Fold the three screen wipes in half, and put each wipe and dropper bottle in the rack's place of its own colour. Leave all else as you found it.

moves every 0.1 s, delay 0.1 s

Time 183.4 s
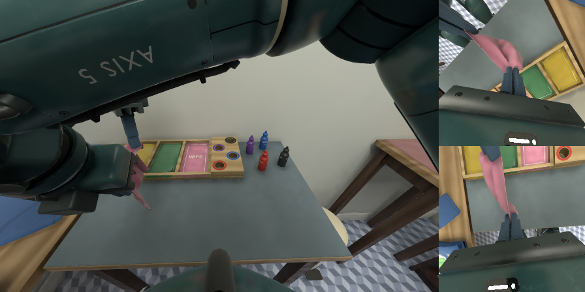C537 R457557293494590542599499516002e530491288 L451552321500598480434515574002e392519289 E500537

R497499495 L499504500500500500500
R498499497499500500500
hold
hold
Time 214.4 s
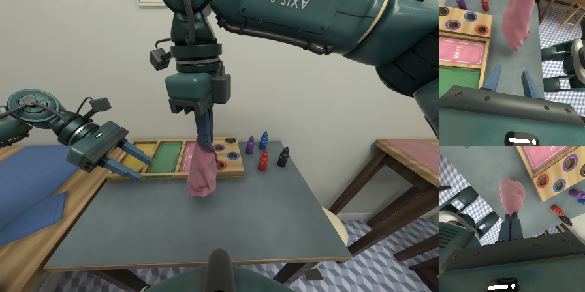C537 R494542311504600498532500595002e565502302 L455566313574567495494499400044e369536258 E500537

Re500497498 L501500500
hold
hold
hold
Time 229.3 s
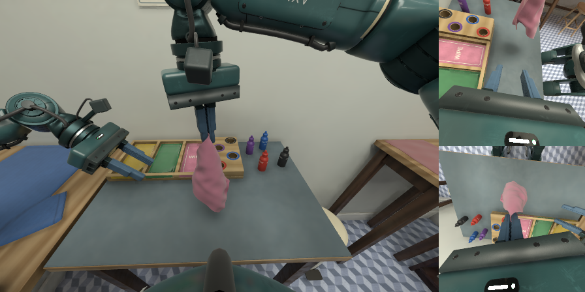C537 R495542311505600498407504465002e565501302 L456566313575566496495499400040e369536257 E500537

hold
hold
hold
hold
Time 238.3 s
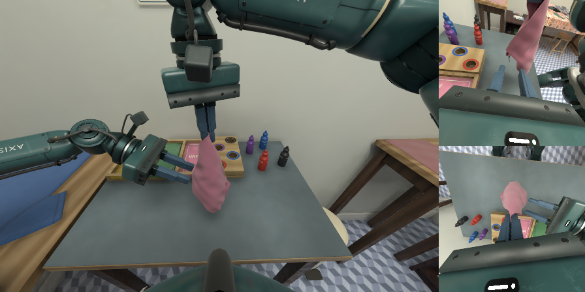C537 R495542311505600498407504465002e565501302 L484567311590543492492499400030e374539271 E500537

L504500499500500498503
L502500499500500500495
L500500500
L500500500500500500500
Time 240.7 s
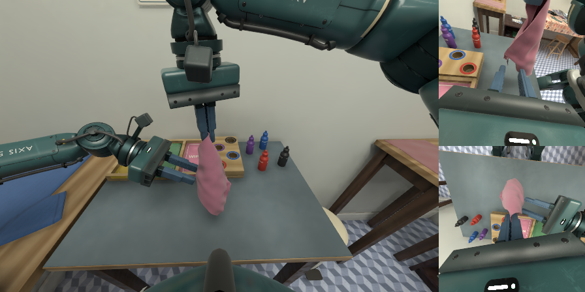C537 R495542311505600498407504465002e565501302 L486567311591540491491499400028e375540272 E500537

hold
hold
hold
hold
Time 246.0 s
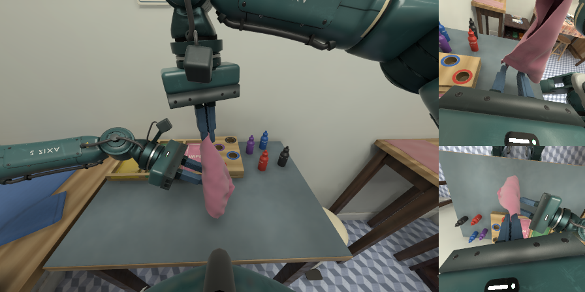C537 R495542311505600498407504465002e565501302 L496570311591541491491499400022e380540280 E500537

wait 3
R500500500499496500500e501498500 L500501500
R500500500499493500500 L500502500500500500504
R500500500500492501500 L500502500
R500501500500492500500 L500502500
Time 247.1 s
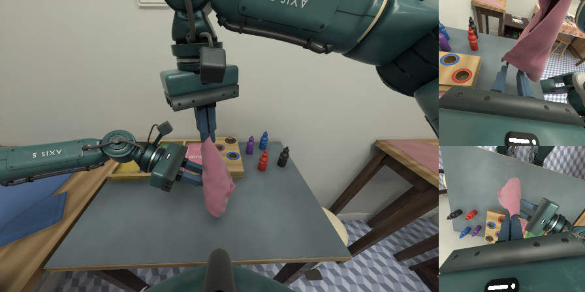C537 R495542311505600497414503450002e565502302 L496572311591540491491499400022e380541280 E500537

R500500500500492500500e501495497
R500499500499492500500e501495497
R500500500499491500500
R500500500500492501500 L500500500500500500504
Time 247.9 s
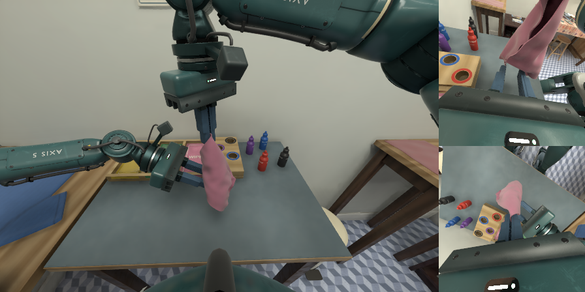C537 R495542311505600498427502431002e565501302 L496572311591540491491499400026e380541280 E500537

R500500500500492500500
R500500500500492500500
R500500500500492500500
R500500500499492500500
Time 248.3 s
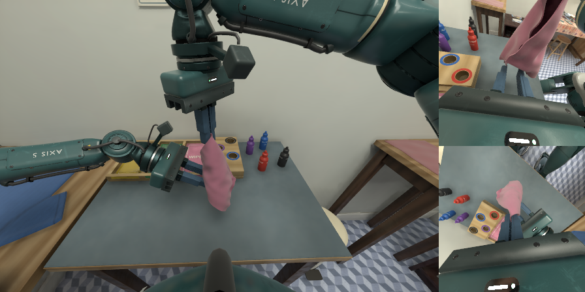C537 R495542311505600498437502422002e565502302 L496572311591540491491499400022e380541280 E500537

L500500500500500500504
R500500500500498500500
R500500500 L500500500500500500496
hold
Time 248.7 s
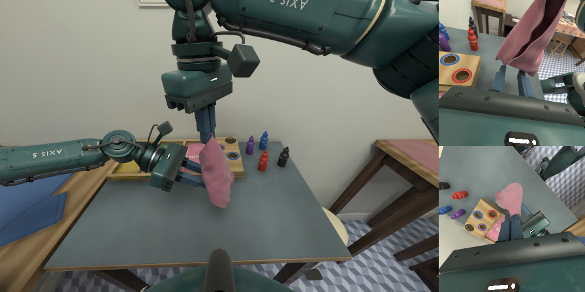C537 R495542311505600497443501418002e565503303 L496572311591540491491499400026e380541280 E500537

hold
hold
hold
hold
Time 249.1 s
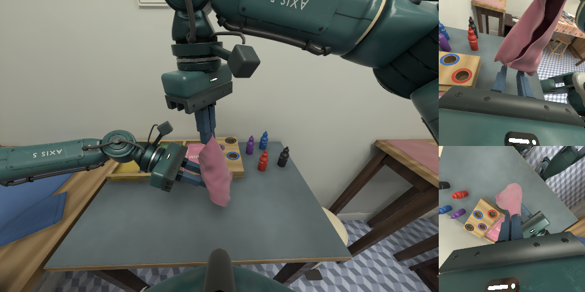C537 R495542311505600498443501418002e565503303 L496572311591540491491499400022e380541280 E500537

L500500500500500500504
hold
L500500500500500500496
hold
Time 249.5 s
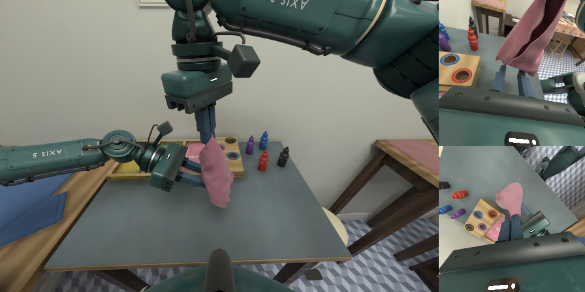C537 R495542311505600498443501418002e565503303 L496572311591540491491499400026e380541280 E500537

hold
hold
hold
hold
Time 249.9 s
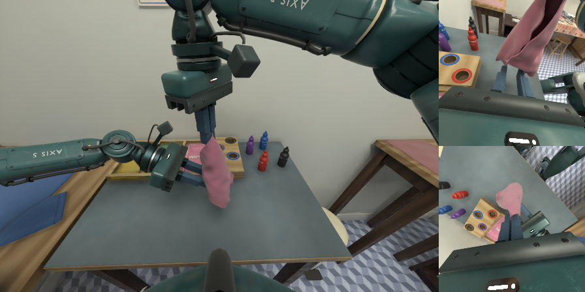C537 R495542311505600498443501418002e565503303 L496572311591540491491499400022e380541280 E500537

hold
L500500500500500500504
hold
hold
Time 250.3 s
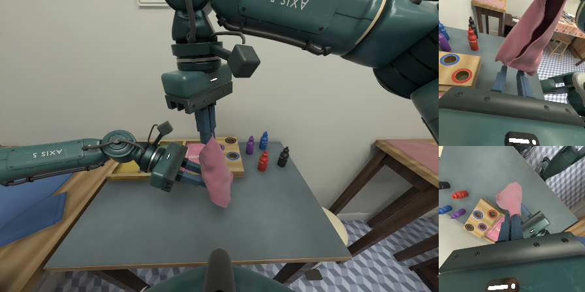C537 R495542311505600498443501418002e565503303 L496572311591540491491499400025e380541280 E500537

L500500500500500500496
hold
hold
hold
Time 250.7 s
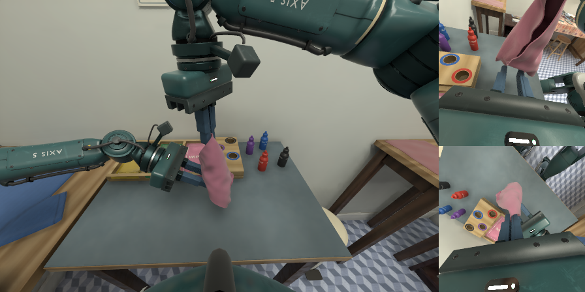C537 R495542311505600498443501418002e565503303 L496572311591540491491499400022e380541280 E500537

hold
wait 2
L500500500500500500504
hold
L500500500500502500496
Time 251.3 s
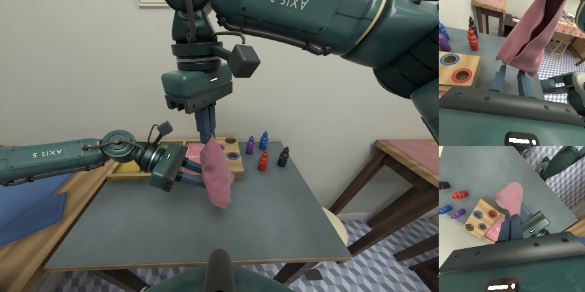C537 R495542311505600498443501418002e565503303 L496572311591540491491499400026e380541280 E500537

L499500500500504500500
L499500500500507500500
L499500500500509500500
L499500501500511500500
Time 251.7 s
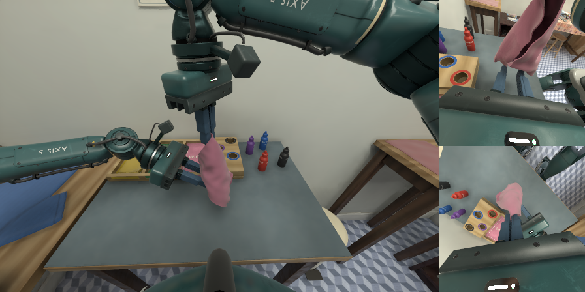C537 R495542311505600498443501418002e565503303 L496572311590541485483499401022e381542281 E500537

L499499501500513500500
L499499500500514500504
L499500499500514500500
L499500500500514500500
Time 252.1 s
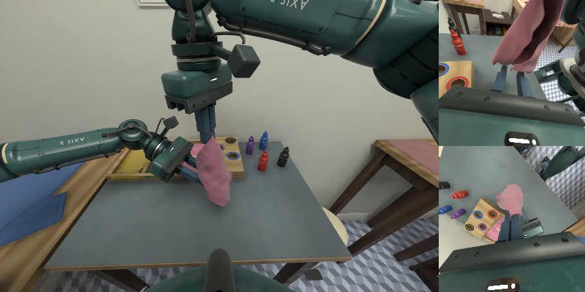C537 R495542311505600498443501418002e565503303 L495572311586541468465499406022e385544286 E500537

L499500501500515500500
L499500501500515501504e517498516
L499499500500514500496
L499499501500514500500
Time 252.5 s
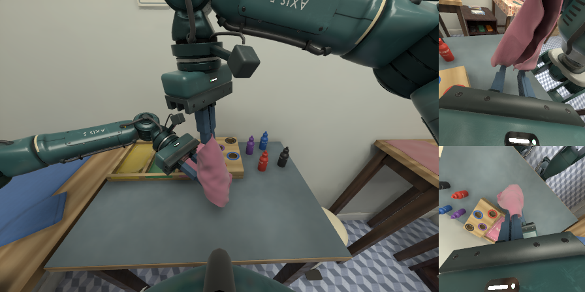C537 R495542311505600498443501418002e565503303 L494572311576541450446499416026e392545293 E500537

L499500501500514500500
L499500501500513500500
L499500501500511500500
L500499500500508500500
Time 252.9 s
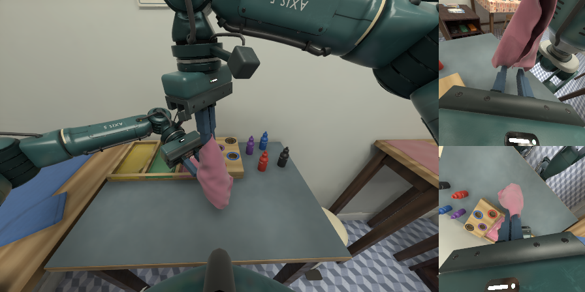C537 R495543311505600498443501418002e565503303 L494572312565540436430499428022e399546299 E500537

L500499500500506500504
L500500500500504501500
L500500500500502500496
L500500500500500500497
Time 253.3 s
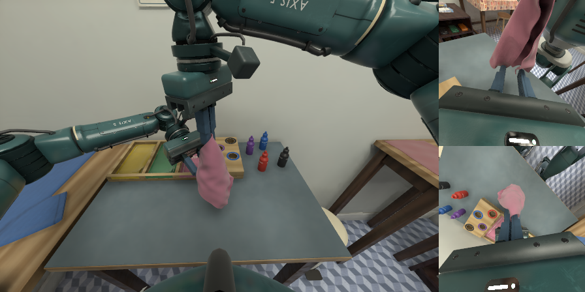C537 R495542311505600498443501418002e565503303 L494571312560541431425499434026e404546301 E500537

hold
hold
hold
hold
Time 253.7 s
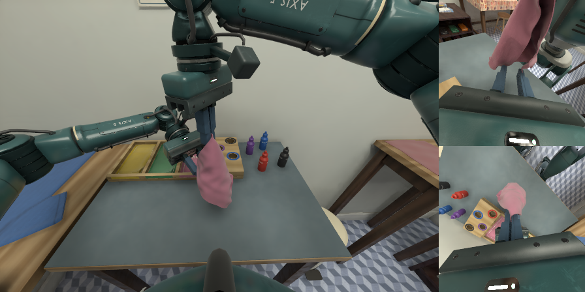C537 R495542311505600498443501418002e565503303 L493571312560541431425499434023e404546301 E500537

hold
hold
hold
hold
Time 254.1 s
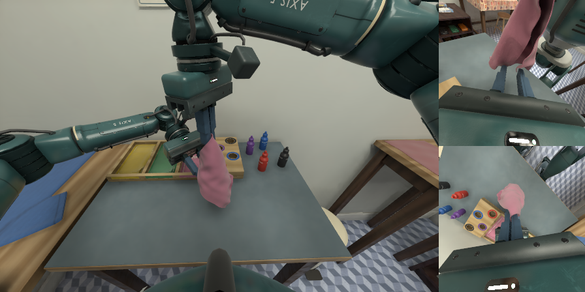C537 R495542311505600498443501418002e565503303 L493571312560541431425499434023e404546301 E500537

hold
hold
hold
hold
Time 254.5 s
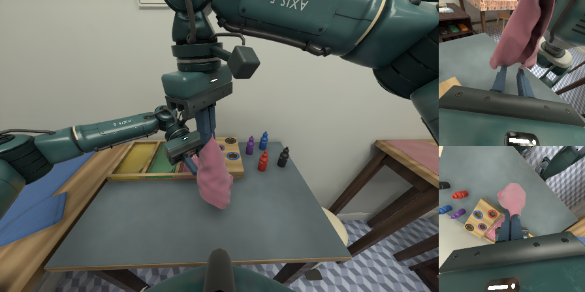C537 R495542311505600498443501418002e565503303 L493571312560541431425499434023e404546301 E500537

hold
hold
hold
hold
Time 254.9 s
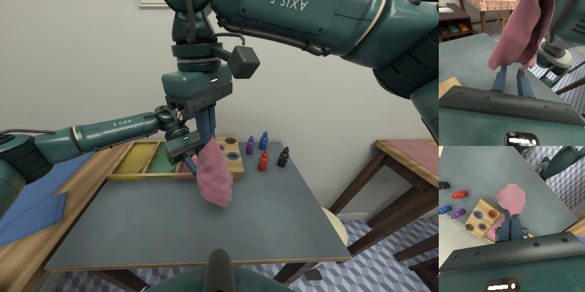C537 R495542311505600498443501418002e565503303 L493571312560541431425499434023e404546301 E500537

hold
hold
hold
hold
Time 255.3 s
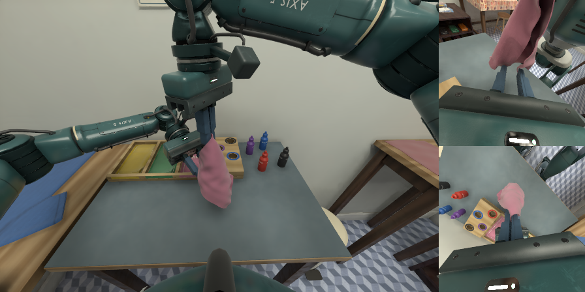C537 R495542311505600498443501418002e565503303 L493571312560541431425499434023e404546301 E500537

hold
hold
hold
hold
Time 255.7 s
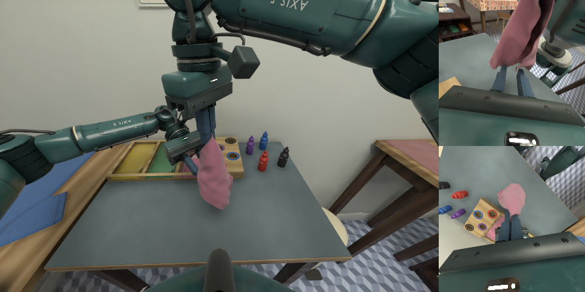C537 R495542311505600498443501418002e565503303 L493571312560541431425499434023e404546301 E500537

hold
hold
hold
hold
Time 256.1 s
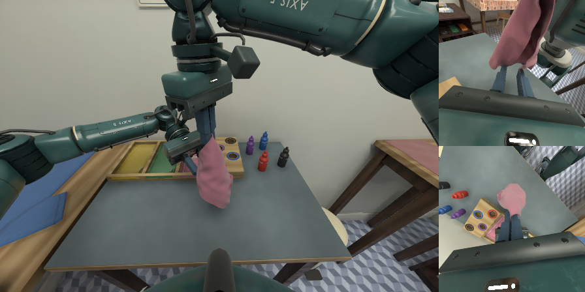C537 R495542311505600498443501418002e565503303 L493571312560541431425499434023e404546301 E500537

hold
hold
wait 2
L498501499500500500511
L496502498500500500523
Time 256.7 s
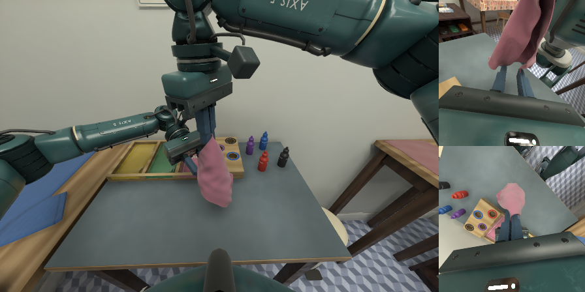C537 R495542311505600498443501418002e565503303 L493571312560541431425499434023e404546301 E500537

L494502496
L494502496500500500522
L495501496
L496500497
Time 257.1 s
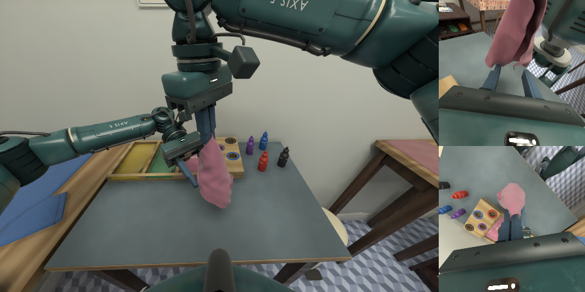C537 R495542311505600498443501418002e565503303 L491572310560541431425499434050e401546300 E500537

L498497497
L500495497
L501493497
L501491497
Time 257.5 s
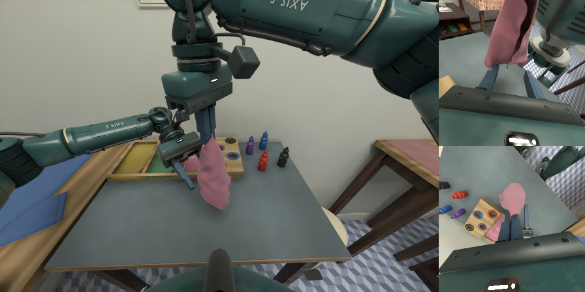C537 R495542311505600498443501418002e565503303 L491571309560541431425499434054e400546299 E500537

L501491497e499492500
L502492497
L501495498
hold
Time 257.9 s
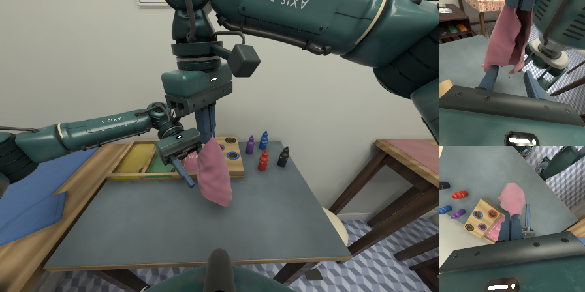C537 R495542311505600498443501418002e565503303 L491568308560541431425499434054e400543299 E500537

hold
L500500500
hold
hold
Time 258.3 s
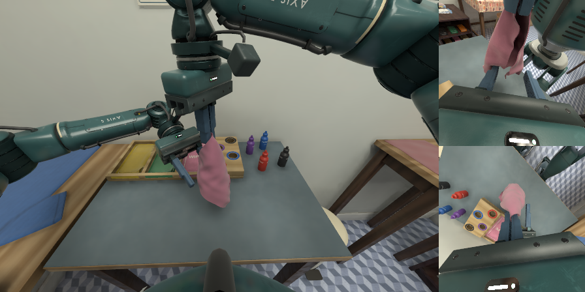C537 R495542311505600498443501418002e565503303 L491567308560541431425499434054e400543299 E500537

hold
hold
hold
hold
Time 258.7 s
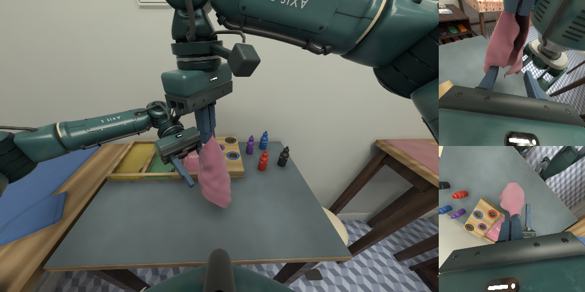C537 R495542311505600498443501418002e565503303 L491567308560541431425499434054e400543299 E500537

hold
hold
hold
hold
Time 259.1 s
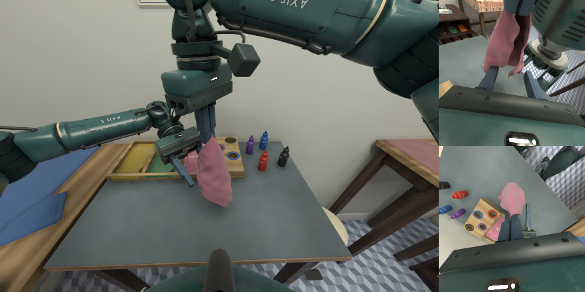C537 R495542311505600498443501418002e565503303 L491567308560541431425499434054e400543299 E500537

hold
hold
hold
hold
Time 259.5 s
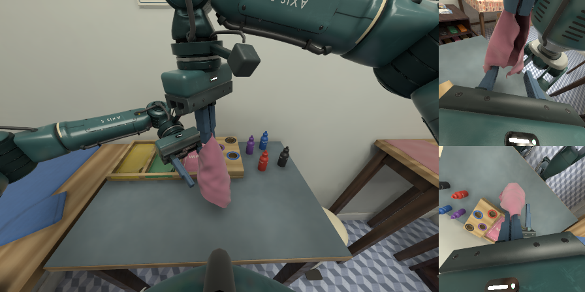C537 R495542311505600498443501418002e565503303 L491567308560541431425499434054e400543299 E500537

hold
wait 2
L499498501500500500492
L499496502
L498495503
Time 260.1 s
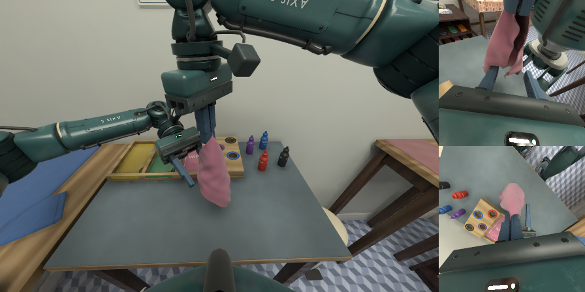C537 R495542311505600498443501418002e565503303 L491567308560541431425499434054e400542299 E500537

L497496503500500500492
L497497502
L499497501500500500492
hold
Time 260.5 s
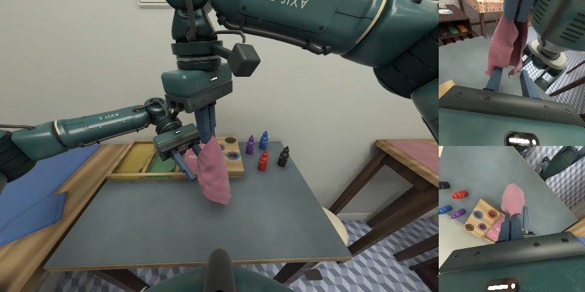C537 R495542311505600498443501418002e565503303 L490565309560541431425499434038e399542299 E500537

L500500500500500500497
hold
hold
L500500500
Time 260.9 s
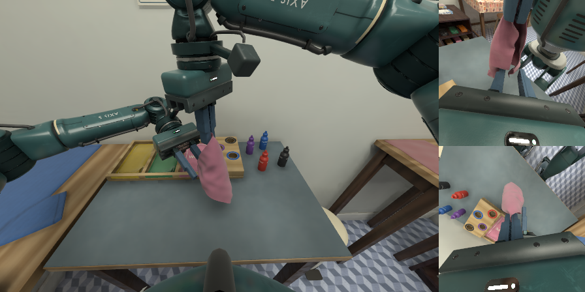C537 R495542311505600498443501418002e565503303 L490564309560541431425499434027e399542299 E500537

hold
hold
L500500500500500500492
hold
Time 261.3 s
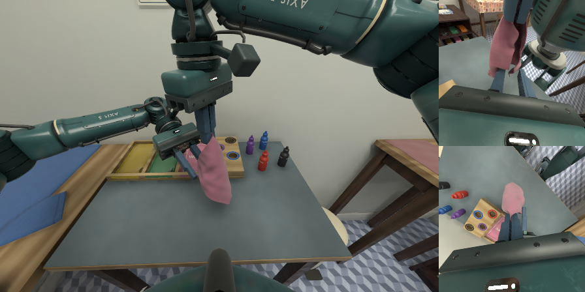C537 R495542311505600498443501418002e565503303 L490564309560541431425499434027e399542299 E500537

L501500500500500500492
hold
hold
hold
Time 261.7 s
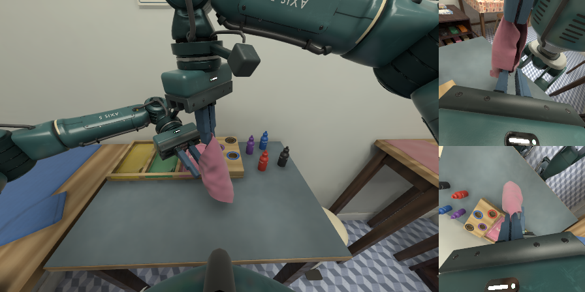C537 R495542311505600498443501418002e565503303 L490564309560541431425499434016e400542299 E500537

L500500499500500500493
hold
L500501499
hold
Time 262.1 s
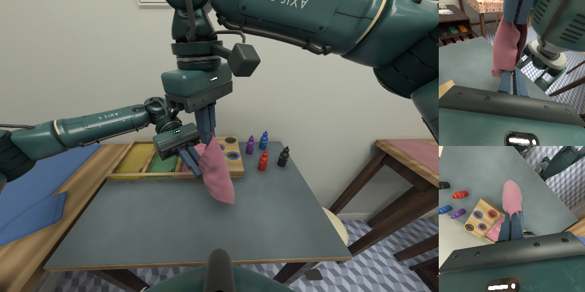C537 R495542311505600498443501418002e565503303 L490564309560541431425499434007e399542299 E500537

hold
L500500500500500500497
hold
L500500500500500500497
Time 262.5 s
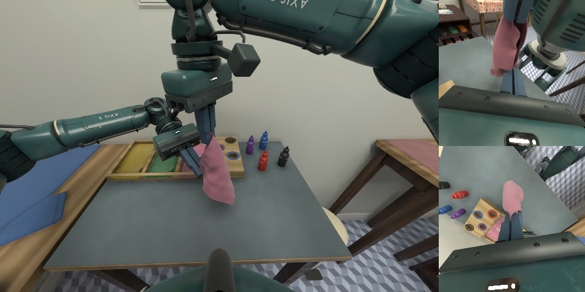C537 R495542311505600498443501418002e565503303 L490564309560541431425499434002e399542299 E500537

hold
hold
hold
hold
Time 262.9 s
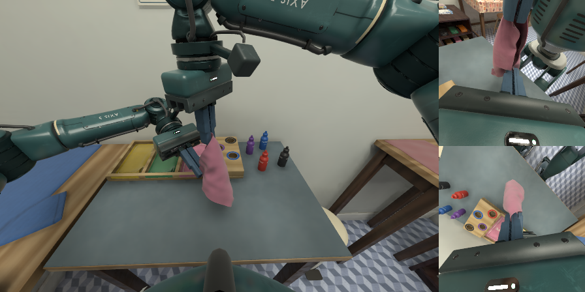C537 R495542311505600498443501418002e565503303 L490564309560541431425499434002e399542299 E500537

hold
hold
hold
hold
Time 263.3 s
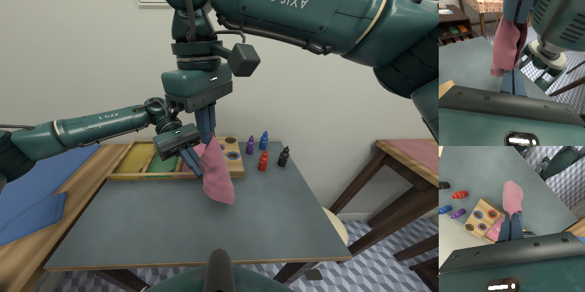C537 R495542311505600498443501418002e565503303 L490564309560541431425499434002e399542299 E500537

hold
hold
hold
hold
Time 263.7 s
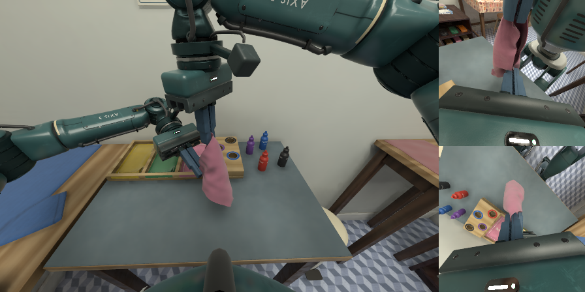C537 R495542311505600498443501418002e565503303 L490564309560541431425499434002e399542299 E500537

hold
R500500500500503501500
R500500499500506501500 L499499501
R500500499501509501500 L498499502501500500500
R499500499501512502500e504493496 L497499503
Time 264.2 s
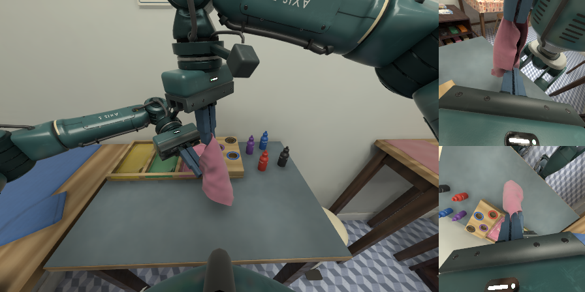C537 R495542311504600498438501421002e565503303 L490564309560541431425499434002e399542299 E500537

R499499499502515502500 L497499504501500501500
R500499499502517502500 L498499504501500501500
R500499499502518502500 L498499504501500501500
R500500499501519502500 L498499504501500501500
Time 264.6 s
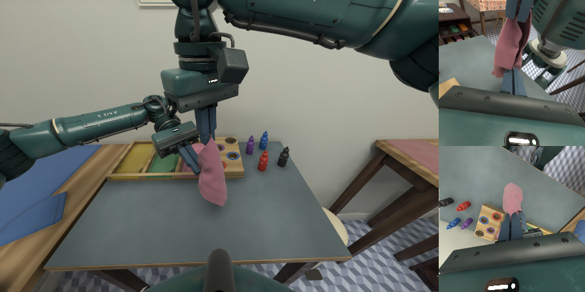C537 R494542311501600500422501437002e567500301 L489564310560542432425499434002e399541299 E500537

R500500499501519501500 L498498503502500501500
R500500500501518501500 L498498503502500501500
R500500500501518501500 L498498504501500501500
R501500500501518501500 L498499504501500502500
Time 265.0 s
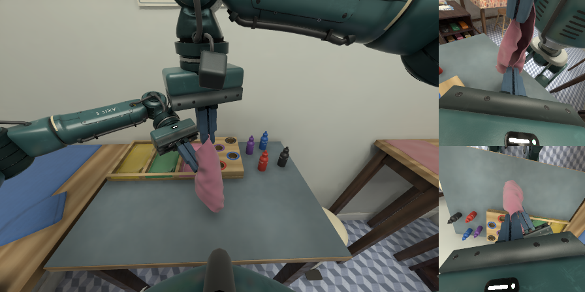C537 R494542310499600501408500461002e568499300 L488563312559545433425500434002e400540299 E500537

R501500500501518500500 L498499504
R501500499500518500500e500492494 L498499504502500501500
R500500499500518500500 L498499504502500501500
R501500500500519500500 L498498504502500502500
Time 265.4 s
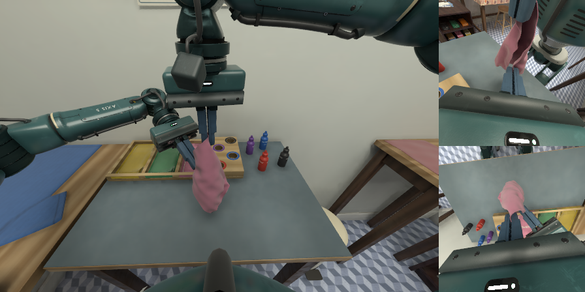C537 R495542310500600502401500487002e569496298 L487563314558547434425500434002e400539299 E500537

R501500500499518500500 L498498504502501502500
R502500501499518500500 L498498505
R502500501499518500500 L498499504502501501500
R502500501499519500500 L498499504502501502500
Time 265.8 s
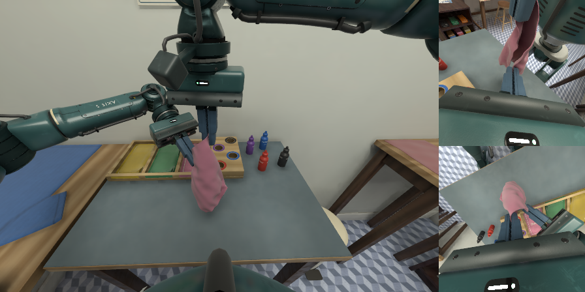C537 R495542310500600501401500514002e569494296 L486562316557550435425499434002e401538300 E500537

R502500500499518500500 L498498504502501502500
R502500500499518500500e501493495 L498498504502501502500
R501500500499518501500 L498498504502501502500
R501501500499518501500 L498498504503501502500
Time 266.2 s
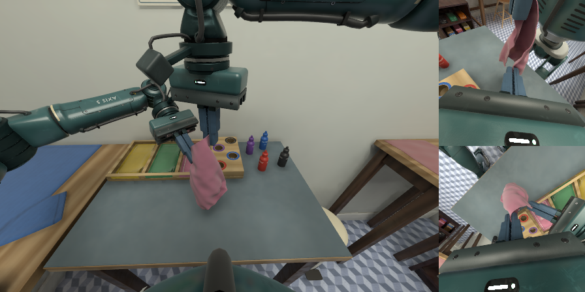C537 R496542310500600500407500537002e569492295 L485561317554553435424499435002e402536300 E500537

R502501500498518501500 L498498505503501502500
R503501500498519501500 L498498505502501502500
R502500500499519501500 L499498504502501502500
R501500500499518501500 L500498504503501502500
